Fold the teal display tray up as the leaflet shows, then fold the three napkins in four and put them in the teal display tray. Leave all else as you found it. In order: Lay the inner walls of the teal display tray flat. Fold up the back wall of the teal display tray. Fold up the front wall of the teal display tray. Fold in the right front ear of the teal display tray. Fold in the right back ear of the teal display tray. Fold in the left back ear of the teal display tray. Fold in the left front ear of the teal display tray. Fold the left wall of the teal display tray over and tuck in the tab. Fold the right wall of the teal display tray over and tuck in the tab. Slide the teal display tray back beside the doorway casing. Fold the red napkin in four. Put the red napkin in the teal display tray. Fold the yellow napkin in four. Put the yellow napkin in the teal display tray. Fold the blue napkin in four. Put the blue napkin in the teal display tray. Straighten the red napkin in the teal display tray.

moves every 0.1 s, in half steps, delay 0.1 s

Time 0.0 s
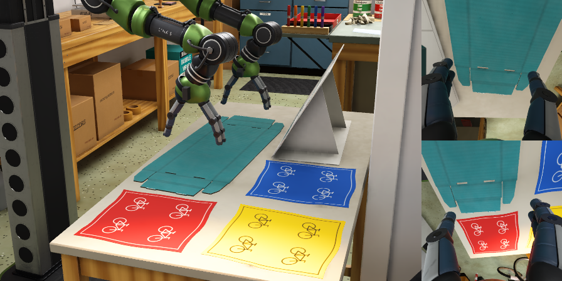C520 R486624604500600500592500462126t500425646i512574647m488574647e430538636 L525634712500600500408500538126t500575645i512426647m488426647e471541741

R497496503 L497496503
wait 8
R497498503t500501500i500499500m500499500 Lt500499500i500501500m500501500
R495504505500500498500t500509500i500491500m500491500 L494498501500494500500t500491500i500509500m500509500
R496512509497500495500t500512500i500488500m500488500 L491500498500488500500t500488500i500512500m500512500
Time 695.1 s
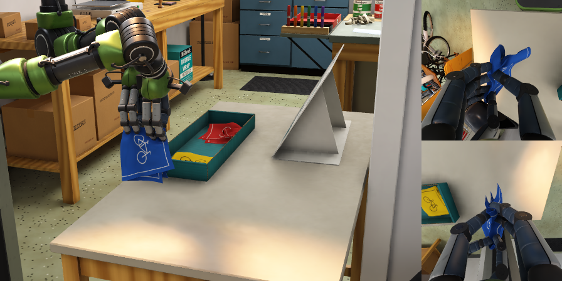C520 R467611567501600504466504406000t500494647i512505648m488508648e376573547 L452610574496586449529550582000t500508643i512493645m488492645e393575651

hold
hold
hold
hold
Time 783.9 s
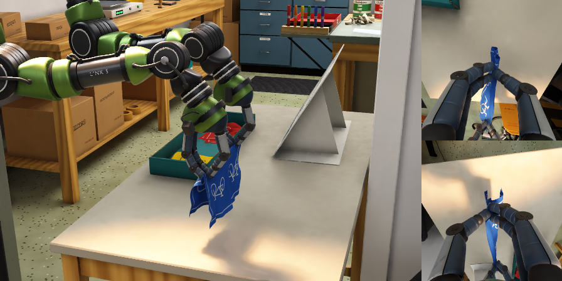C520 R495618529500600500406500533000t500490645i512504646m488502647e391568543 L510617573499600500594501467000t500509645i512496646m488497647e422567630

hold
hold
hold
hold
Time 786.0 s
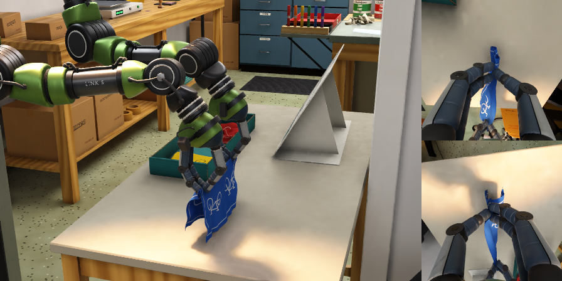C520 R490627531502600500406502533000t500490645i512504646m488502647e386570544 L505627575502600499594498466000t500509645i512496646m488497647e418569632

R452522517497500493500 L452522517499500492500
R450522517497500493500 L450522517499500492500
R451518519497500493500 L450518517497500493500
R452514517497500493500 L453514519497500493500
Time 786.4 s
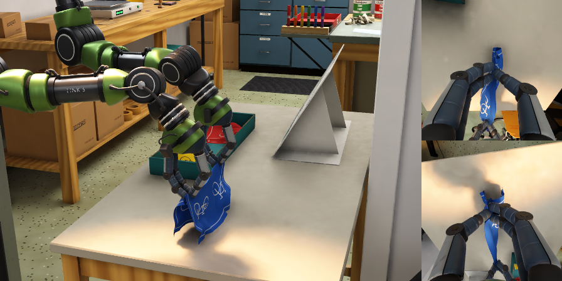C520 R483631533506600498406506533000t500490645i512504646m488502647e378572545 L499630577506600498594494466000t500509645i512496646m488497647e411572637

R453508519499500494500 L453512519497500494500
R452508517499500494500 L455510519499500494500
R454508517499500494500 L454510517497500494500
R454510517497500494500 L454508517497500493500
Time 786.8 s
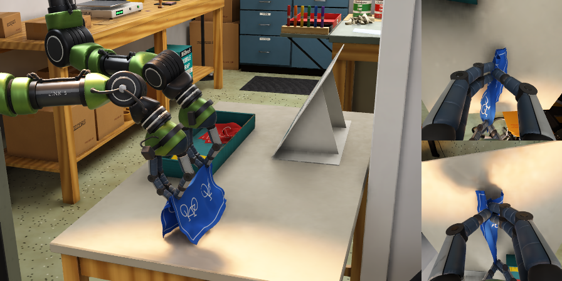C520 R475633537510599497406511533000t500490645i512504646m488502647e366574547 L490633580510599497594489467000t500509645i512496646m488497647e401574644

R454510517497500493500 L454508517497500493500
R454510517497500493500 L452508517499500494500
R454510517 L454508517499500494500
R454510517499500494500 L454510517497500493500
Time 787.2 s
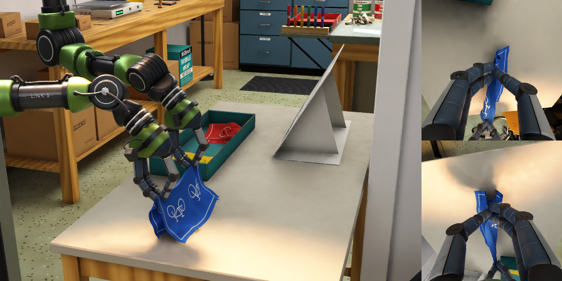C520 R468634539514599495407515533000t500490645i512504646m488502647e359575547 L483634583514599495593485467000t500509645i512496646m488497647e396575648

R456514516498500490500 L456516516496500491500
R456520516495500487500 L458524516496500489500
R458524516493500485500 L458528516495500487500
R458526516495500485500 L458530516495500485500
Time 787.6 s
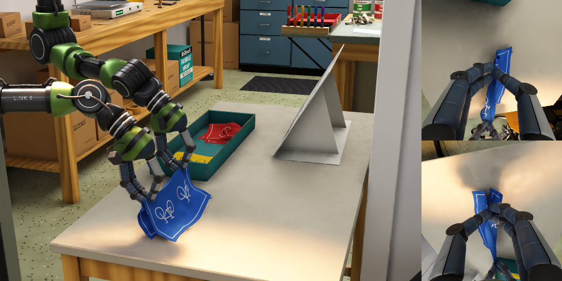C520 R460638542521598493408522533000t500490645i512504646m488502647e347574546 L475638586521598493592478467000t500509645i512496646m488497647e388574656

R458528516495500485500 L458528516493500485500
R458530516495500485500 L456528516493500485500
R458530516495498485500 L456528516493500485500
R458530516495498483500 L456530514495500483500
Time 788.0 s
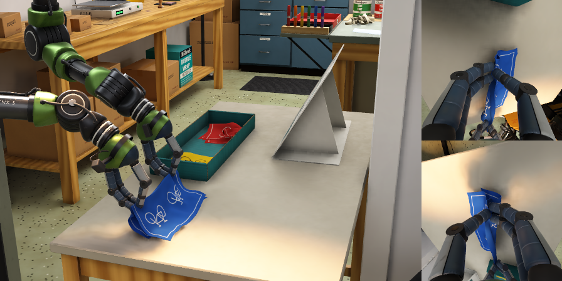C520 R454642544529595490410530532000t500490645i512504646m488502647e340573545 L469642588528595490590470468000t500509645i512496646m488497647e383574662

R456530516495500485500 L458528514495500483500
R458528516493500485500 L458528514495500485500
R460524514495500487500 L460524514493500487500
R464522513496500489500 L464520513494500489500
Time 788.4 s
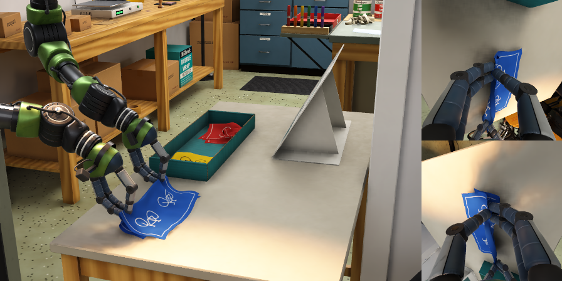C520 R446648547538592487414540530000t500490645i512504646m488502647e332571541 L461647590538591487586460470000t500509645i512496646m488497647e380572670

R468518512496500491500 L466518513496500491500
R468518514496500491500 L469516510496500491500
R468516514496500491500 L469516510497500493500
R472514511498500490500 L472514511497500493500
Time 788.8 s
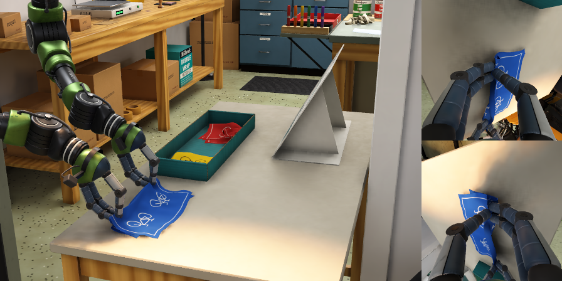C520 R442650548543589485416545530000t500490645i512504646m488502647e330571539 L457650592543589485584455470000t500509645i512496646m488497647e380571673

R479510508 L479508508
L489504506499500496500
hold
hold
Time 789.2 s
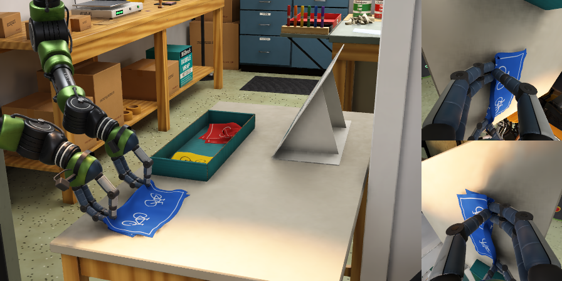C520 R439652550546587484418548529000t500490645i512504646m488502647e328570536 L453652593546587484582452471000t500509645i512496646m488497647e381571676

L500500500
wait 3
L500498500
hold
hold
R506492497501500504500 L508492499501500504500
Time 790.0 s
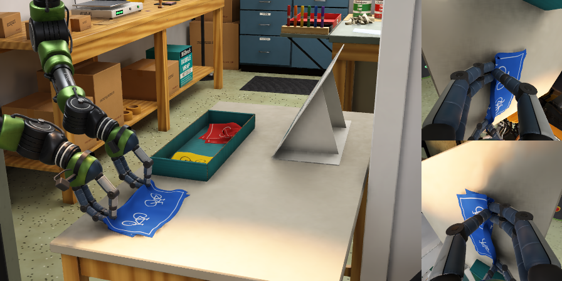C520 R439652550546588484417548529000t500490645i512504646m488502647e328570536 L454651593546588484583452471000t500509645i512496646m488497647e381571676

R515482493501500508500 L517482495503500507500
R528464489505500513500 L530466488505500513500
R540450484506502519500 L540452484508500519500
R547440481508500523500 L547442481508500523500
